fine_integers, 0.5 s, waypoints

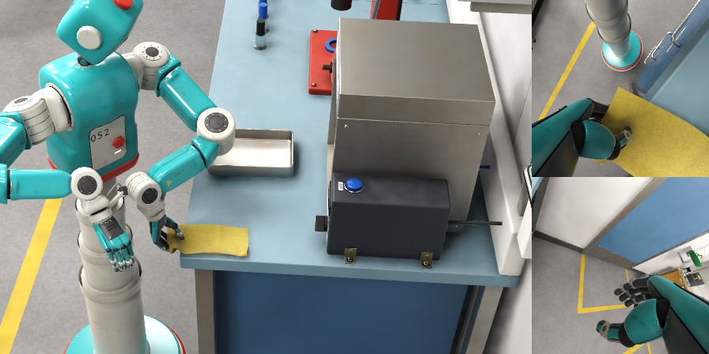R 359 -160 999, 0 0 -100, 100 0 0, 34, tips 10 9 82, 14 52 83, 3 53 83, -8 53 80, -18 55 72. L 301 21 884, 58 58 -58, 41 41 82, 2, tips 11 -29 78, 13 -39 81, 3 -43 81, -8 -42 81, -18 -43 72. Camera 1360 -719 2215, -55 51 -67, 67 75 2
35913,-16032,99945,22208,22207,38,3365,967,913,8205,1422,5239,8277,261,5298,8273,-836,5265,8049,-1850,5477,7237,30131,2086,88426,9611,23247,12065,168,1093,-2941,7809,1329,-3911,8123,255,-4287,8124,-831,-4169,8060,-1837,-4307,7215

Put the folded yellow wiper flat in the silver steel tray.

35937,-16033,99936,22208,22210,38,3395,971,894,8205,1418,5174,8275,263,5308,8273,-832,5198,8047,-1843,5476,7238,29927,1920,88557,9615,23246,12064,33,1093,-3400,7714,1363,-3418,8059,255,-3948,8126,-831,-3771,8062,-1841,-3894,7215
